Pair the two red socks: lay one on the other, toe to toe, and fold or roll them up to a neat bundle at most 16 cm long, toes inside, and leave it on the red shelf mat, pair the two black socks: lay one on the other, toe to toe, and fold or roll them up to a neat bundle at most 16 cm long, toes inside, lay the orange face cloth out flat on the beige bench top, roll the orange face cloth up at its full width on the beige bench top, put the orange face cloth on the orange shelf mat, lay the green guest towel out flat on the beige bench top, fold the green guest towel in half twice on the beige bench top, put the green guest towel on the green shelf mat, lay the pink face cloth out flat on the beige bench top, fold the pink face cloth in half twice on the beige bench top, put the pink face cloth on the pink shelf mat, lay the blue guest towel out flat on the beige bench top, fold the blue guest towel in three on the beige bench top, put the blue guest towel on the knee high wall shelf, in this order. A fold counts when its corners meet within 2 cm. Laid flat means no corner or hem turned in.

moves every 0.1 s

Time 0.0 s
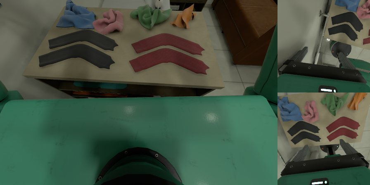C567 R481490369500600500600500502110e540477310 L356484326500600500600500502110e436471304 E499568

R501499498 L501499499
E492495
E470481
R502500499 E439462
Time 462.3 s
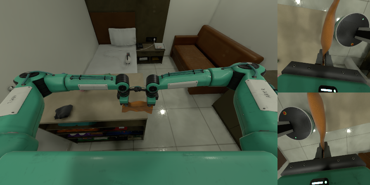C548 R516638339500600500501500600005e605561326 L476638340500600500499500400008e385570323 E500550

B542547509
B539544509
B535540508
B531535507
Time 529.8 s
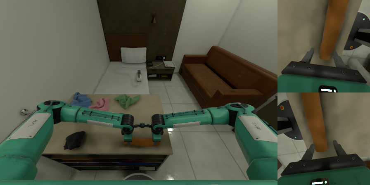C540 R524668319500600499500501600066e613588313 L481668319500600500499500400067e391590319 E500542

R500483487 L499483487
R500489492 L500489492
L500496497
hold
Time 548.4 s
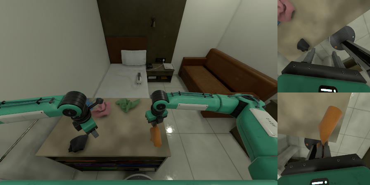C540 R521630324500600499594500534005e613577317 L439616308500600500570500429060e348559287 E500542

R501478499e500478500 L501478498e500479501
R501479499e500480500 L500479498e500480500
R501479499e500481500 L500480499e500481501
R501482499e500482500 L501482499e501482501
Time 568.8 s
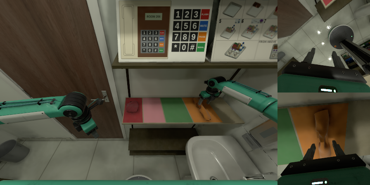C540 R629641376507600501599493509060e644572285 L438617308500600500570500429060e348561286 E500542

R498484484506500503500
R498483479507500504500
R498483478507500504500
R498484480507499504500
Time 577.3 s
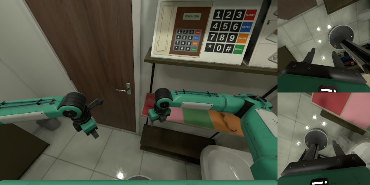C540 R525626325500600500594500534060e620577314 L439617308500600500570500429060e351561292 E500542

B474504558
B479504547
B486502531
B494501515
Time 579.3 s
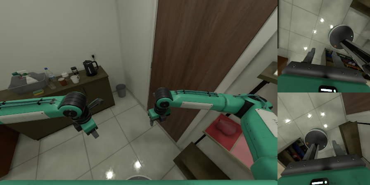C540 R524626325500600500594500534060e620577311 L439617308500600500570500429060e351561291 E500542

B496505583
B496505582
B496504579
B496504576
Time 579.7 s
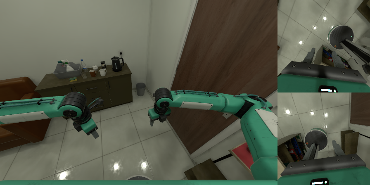C540 R524626325500600500594500534060e617577315 L439617307500600500570500429060e349561286 E500542

B496504572
B497504568
B497504563
B498504557
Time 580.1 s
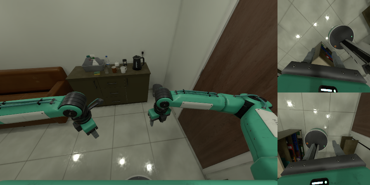C540 R524626325500600500594500534060e617577315 L439617308500600500570500429060e349561286 E500542

B498503550
B498502543
R502499499500500500500 B498502536
R502499498 B499502528
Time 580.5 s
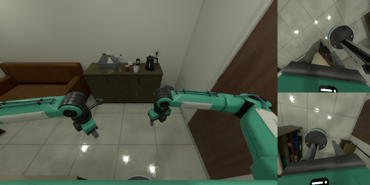C540 R524626325500600500594500534060e618577314 L439617308500600500570500429060e349561288 E500542

B499501520
B499501511
B500500505
B501500505
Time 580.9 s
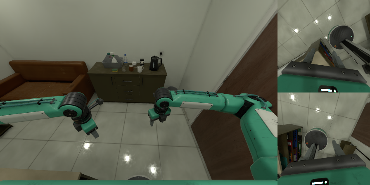C540 R524626325500600500594500534060e617577315 L439617308500600500570500429060e349561287 E500542

B501501511
B501502518
B501502524
B502502531
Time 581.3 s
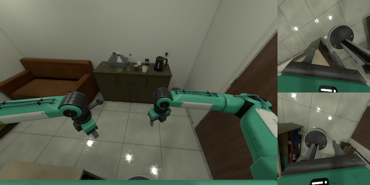C540 R524626325500600500594500534060e616577315 L438617308500600500570500429060e348561286 E500542

B503503538
B503504544
B503504550
B503505556
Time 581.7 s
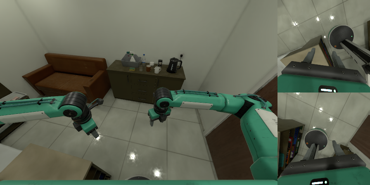C540 R524626325500600500594500534060e619577312 L438617308500600500570500429060e350561289 E500542

B504505561
B504506565
B504506570
B504506573
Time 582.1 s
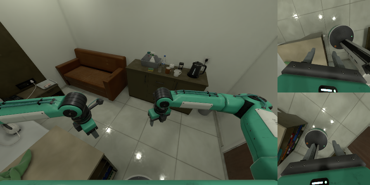C540 R524626325500600500594500534060e619577311 L439617308500600500570500429060e351561290 E500542

B505506577
B505507580
B505507582
B505507583
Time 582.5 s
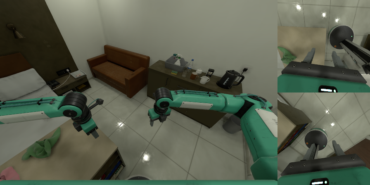C540 R524626325500600500594500534060e616577315 L439617307500600500570500429060e348561286 E500542

B505507584
B505507585
B505507585
B505508584
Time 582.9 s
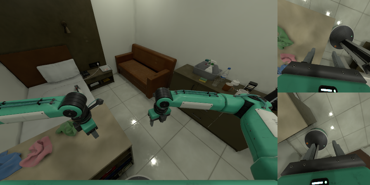C540 R524626325500600500594500534060e616577315 L439617307500600500570500429060e348561286 E500542

B505508583
B504507582
B504506580
B505506577
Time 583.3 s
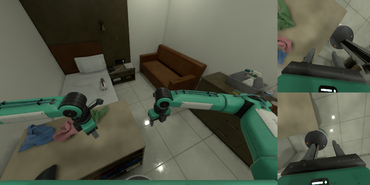C540 R524626325500600500594500534060e620577311 L439617307500600500570500429060e351561290 E500542

B505506573
B504506569
B504506565
B504505560
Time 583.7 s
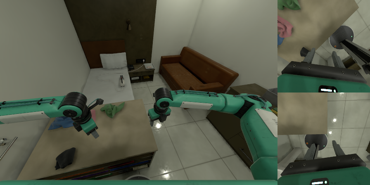C540 R524626325500600500594500534060e616577315 L439617308500600500570500429060e348561286 E500542

B503505555
B503504550
B503503544
B502503538
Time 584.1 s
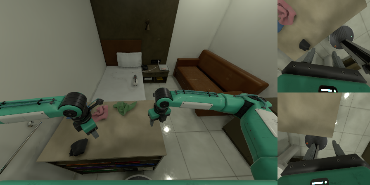C540 R524626325500600500594500534060e617577315 L439617308500600500570500429060e349561286 E500542

B501503532
B501502525
B502501518
B501501511
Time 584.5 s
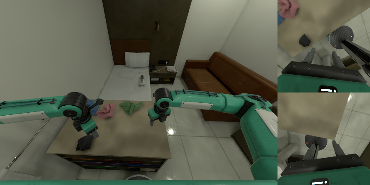C540 R525626325500600500594500534060e617577315 L439617308500600500570500429060e349561287 E500542

hold
hold
hold
R501501499 L501501499
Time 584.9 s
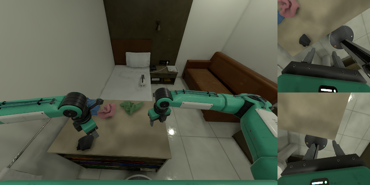C540 R524626325500600500594500534060e616577315 L439617308500600500570500429060e348561287 E500542

R500506499e500507500 L500506499e501507501
R500514499e500515500 L500513499e500515501
R500520499e500521500 L501520499e500521501
R501525499e500523499 L501525499e501523501
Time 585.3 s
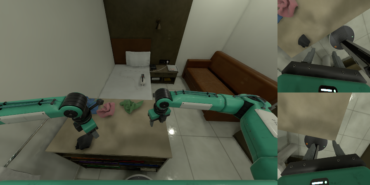C540 R524627325500600500594500534060e616576315 L439618308500600500570500429060e348560287 E500542

R501523499e500521500 L501523499e500521500
R501519499e500520500 L500519498e500520500
R501518499e500520500 L500518498e500520500
R500519499e500520500 L501519498e501520501
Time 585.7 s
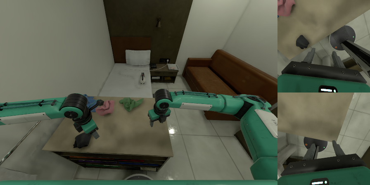C540 R524628325500600500594500534060e617577315 L439619308500600500570500429060e348560286 E500542

R500517499e499519501 L501517499e501519501
R501519499e500520501 L500519500e500520501
R501521499e500522500 L500521499e500522500
R500520499e500522500 L501520499e501522501
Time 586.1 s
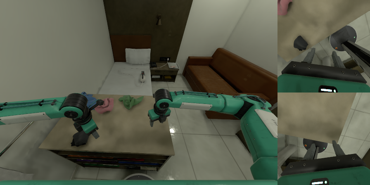C540 R524628325500600500594500534060e617576315 L439618308500600500570500429060e348560286 E500542

R500517499e499519501 L501517499e501520501
R501512499e500516501 L501512499e500517501
R501506499 L500505498
hold
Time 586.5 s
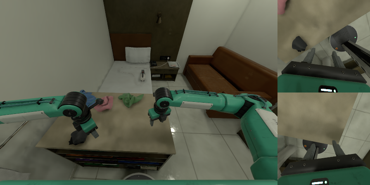C540 R524626325500600500594500534060e617577315 L438616308500600500570500429060e348561286 E500542

R500499498 L501499499
hold
hold
hold
E500511
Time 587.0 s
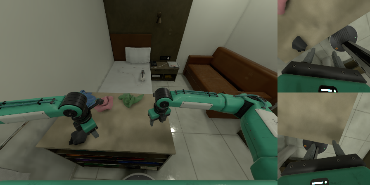C540 R524626325500600500594500534060e616577315 L439617308500600500570500429060e348561287 E500542

E500527
E500536
E500528
hold
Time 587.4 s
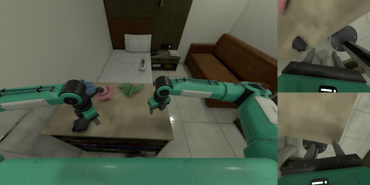C546 R524625327500600500594500534060e616575317 L439615309500600500570500429060e348559288 E500548

hold
hold
hold
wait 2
R492504516502501501505
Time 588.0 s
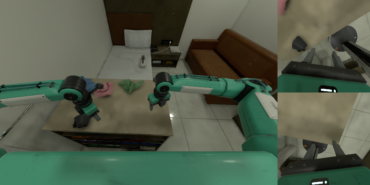C548 R524624327500600500594500534060e616574317 L439614310500600500570500429060e348558289 E500550

R482508532505503501503
R478509539506503501500
R478509539506503501500
R478509539506504502500
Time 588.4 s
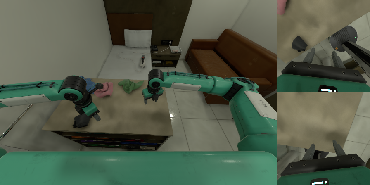C548 R517627341499600506595499531063e608577322 L439614310500600500570500429060e349558289 E500550

R478509538506504502500
R479508538506503502500e476501511
R478509539507503502503
R478509539507503501500
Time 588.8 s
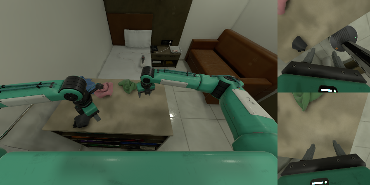C548 R508632358497599514597499526063e598578327 L439615310500600500570500429060e348558289 E500550

R479509538506503501503
R479508538506503502500
R479508538507503502500
R479509538507503502500e471502508
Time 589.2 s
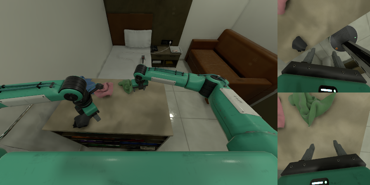C548 R497637377496597523598499521067e586580330 L439615310500600500570500429060e349558288 E500550

R479509538507504502500
R479508539507504502500
R479508539506503502503
R479508539506503502500
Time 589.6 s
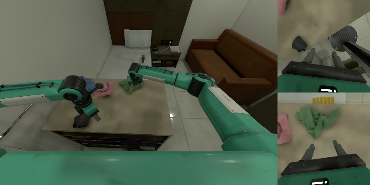C548 R489640391496595531599499516067e572581333 L439614310500600500570500429060e349558288 E500550

R480508536506503501500
R488505522504502501500
hold
R502498500
